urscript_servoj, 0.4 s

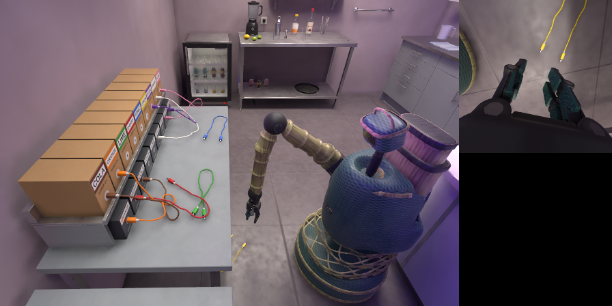R joints 131 1 1 127 -19 -4 147, 558 -215 307, 1 0 -100, 79 -62 0, 44. Torso joints 152. Base. Camera 877 776 1637, -13 -78 -61, -99 16 1
servoj([2.2894, 0.0146, 0.0214, 2.2174, -0.3266, -0.0703, 2.5631])
rq_move(155)
set_torso([0.152])
set_base([0.000, 0.000, 0.0000])

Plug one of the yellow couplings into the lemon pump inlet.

servoj([2.3016, 0.0167, 0.0222, 2.2216, -0.3210, -0.0782, 2.5565])
set_torso([0.111])
set_base([0.000, 0.000, -0.0001])
